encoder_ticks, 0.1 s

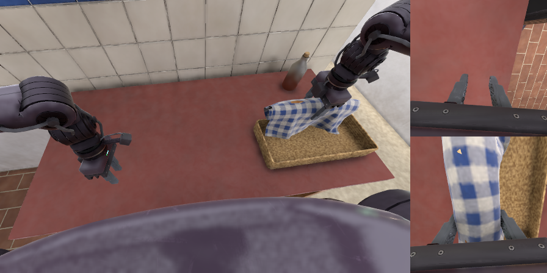R joints 136 73 -138 100 -80 10 23, 453 -435 157, 7 1 -100, -100 -1 -7, 67. L joints 123 61 -132 131 -75 14 65, 313 253 102, -20 0 -98, -98 -2 20, 36. Torso joints 739. Base. Camera 122 -10 595, 51 -6 -86, -13 -99 0
3598,2878,478,3186,1133,2164,2305,67,3443,2737,549,3534,1189,2209,2789,36,739,0,0,2048

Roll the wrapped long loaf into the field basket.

3592,2887,475,3118,1128,2160,2225,65,3443,2737,549,3534,1189,2208,2789,36,739,0,0,2048
